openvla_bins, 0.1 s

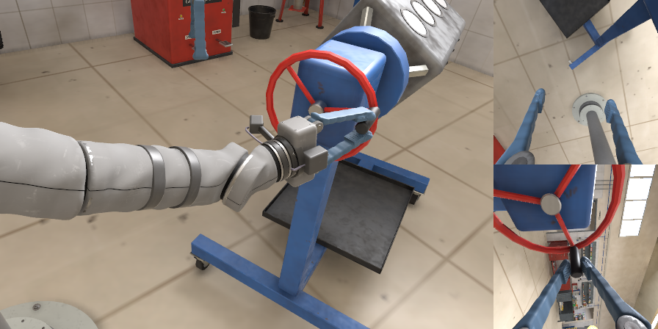R 196 -67 619, 85 -34 40, -6 -82 -57, 21. L -118 -293 881, -6 78 62, 19 62 -76, 124. Camera 1271, 7 -78 -62

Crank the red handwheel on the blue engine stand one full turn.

125 136 136 142 116 147 0 128 128 128 128 128 128 255
